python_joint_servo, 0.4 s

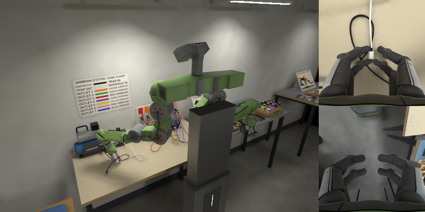R joints 102 -41 87 72 108 162 11, 17 -511 195, 0 0 -100, 100 -8 0, 25, tips 18 -21 131, 18 21 130, -18 21 131, -18 -21 131. L joints 38 2 65 15 51 -113 -1, 453 407 35, 0 -31 -95, -100 -1 0, 16, tips 18 20 146, 18 -12 145, -18 -12 145, -18 12 145. Torso joints 831. Base. Camera -776 668 982, 81 -43 -39, -48 -88 -3
right.servo_j([1.773, -0.724, 1.510, 1.262, 1.885, 2.820, 0.189])
right.gripper.move(0.025)
right.move_thumb(0.018, -0.021, 0.131)
right.move_index(0.018, 0.021, 0.130)
right.move_middle(-0.018, 0.021, 0.131)
right.move_ring(-0.018, -0.021, 0.131)
left.servo_j([0.657, 0.030, 1.134, 0.257, 0.897, -1.975, -0.016])
left.gripper.move(0.016)
left.move_thumb(0.018, 0.020, 0.146)
left.move_index(0.018, -0.012, 0.145)
left.move_middle(-0.018, -0.012, 0.145)
left.move_ring(-0.018, 0.012, 0.145)
torso.move(0.831)
base.move(0.000, 0.000, 0.000)

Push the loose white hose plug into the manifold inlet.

right.move_ring(-0.018, -0.021, 0.130)
left.servo_j([0.656, 0.039, 1.107, 0.260, 0.886, -1.955, -0.029])
left.gripper.move(0.017)
left.move_thumb(0.018, 0.017, 0.147)
left.move_index(0.018, -0.017, 0.146)
left.move_middle(-0.018, -0.017, 0.146)
left.move_ring(-0.018, 0.017, 0.146)
